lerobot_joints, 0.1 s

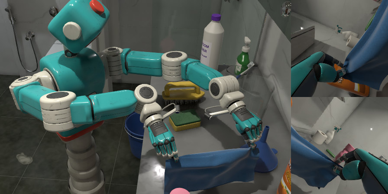R joints 113 5 -99 80 -140 88 -72, 482 15 152, 54 0 -84, 76 -43 48, 0, tips 10 27 80, 12 36 82, 4 30 42, -7 28 37, -14 28 33. L joints 105 34 -90 47 98 -31 -19, 574 187 154, 53 -1 -85, -77 42 -49, 0, tips 10 -27 81, 11 -37 82, 4 -30 41, -7 -28 37, -14 -28 34. Torso joints 324. Camera 789 -336 654, -62 53 -58, 65 76 1
{"right_j1.pos": 112.9, "right_j2.pos": 5.3, "right_j3.pos": -99.0, "right_j4.pos": 80.1, "right_j5.pos": -139.6, "right_j6.pos": 87.6, "right_j7.pos": -72.1, "right_grip.pos": 0, "right_thumb_x.pos": 9.9, "right_thumb_y.pos": 26.8, "right_thumb_z.pos": 80.3, "right_index_x.pos": 12.1, "right_index_y.pos": 36.5, "right_index_z.pos": 81.5, "right_middle_x.pos": 4.5, "right_middle_y.pos": 29.6, "right_middle_z.pos": 41.6, "right_ring_x.pos": -6.7, "right_ring_y.pos": 28.5, "right_ring_z.pos": 36.8, "right_little_x.pos": -14.4, "right_little_y.pos": 27.5, "right_little_z.pos": 33.3, "left_j1.pos": 104.7, "left_j2.pos": 33.6, "left_j3.pos": -90.1, "left_j4.pos": 46.6, "left_j5.pos": 98.0, "left_j6.pos": -31.2, "left_j7.pos": -19.5, "left_grip.pos": 0, "left_thumb_x.pos": 10.2, "left_thumb_y.pos": -27.2, "left_thumb_z.pos": 80.7, "left_index_x.pos": 10.8, "left_index_y.pos": -37.1, "left_index_z.pos": 81.7, "left_middle_x.pos": 3.9, "left_middle_y.pos": -29.7, "left_middle_z.pos": 41.5, "left_ring_x.pos": -6.7, "left_ring_y.pos": -28.2, "left_ring_z.pos": 37.3, "left_little_x.pos": -14.3, "left_little_y.pos": -27.5, "left_little_z.pos": 33.5, "t1.pos": 324.2}

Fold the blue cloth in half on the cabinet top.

{"right_j1.pos": 113.0, "right_j2.pos": 5.5, "right_j3.pos": -99.1, "right_j4.pos": 79.8, "right_j5.pos": -139.8, "right_j6.pos": 87.2, "right_j7.pos": -72.3, "right_grip.pos": 0, "right_thumb_x.pos": 11.7, "right_thumb_y.pos": 35.6, "right_thumb_z.pos": 77.2, "right_index_x.pos": 13.0, "right_index_y.pos": 25.9, "right_index_z.pos": 76.7, "right_middle_x.pos": 4.5, "right_middle_y.pos": 29.6, "right_middle_z.pos": 41.5, "right_ring_x.pos": -7.1, "right_ring_y.pos": 27.9, "right_ring_z.pos": 37.4, "right_little_x.pos": -14.1, "right_little_y.pos": 27.6, "right_little_z.pos": 33.3, "left_j1.pos": 104.3, "left_j2.pos": 32.3, "left_j3.pos": -89.0, "left_j4.pos": 44.1, "left_j5.pos": 99.1, "left_j6.pos": -31.4, "left_j7.pos": -21.8, "left_grip.pos": 0, "left_thumb_x.pos": 11.5, "left_thumb_y.pos": -36.8, "left_thumb_z.pos": 76.7, "left_index_x.pos": 13.0, "left_index_y.pos": -27.0, "left_index_z.pos": 77.4, "left_middle_x.pos": 3.8, "left_middle_y.pos": -29.7, "left_middle_z.pos": 41.5, "left_ring_x.pos": -7.1, "left_ring_y.pos": -27.6, "left_ring_z.pos": 37.0, "left_little_x.pos": -13.8, "left_little_y.pos": -26.8, "left_little_z.pos": 34.3, "t1.pos": 324.2}
